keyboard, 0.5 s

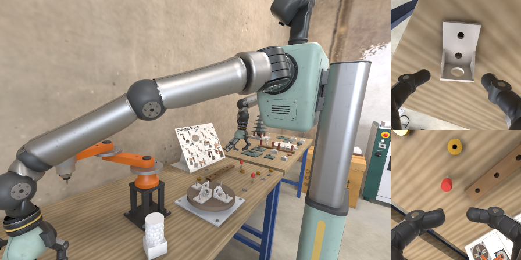R 315 365 1199, 0 100 0, -98 0 -20, 22, tips 0 -21 129, 23 101 130, 0 19 131, -23 102 129. L -322 438 348, 20 98 -2, 12 0 99, 61, tips 0 40 144, 23 -103 129, 0 -39 146, -23 -103 129. Base. Camera 496, 1 19 98, 100 -4 0

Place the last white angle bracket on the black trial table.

L> d1 f17 w3 e1
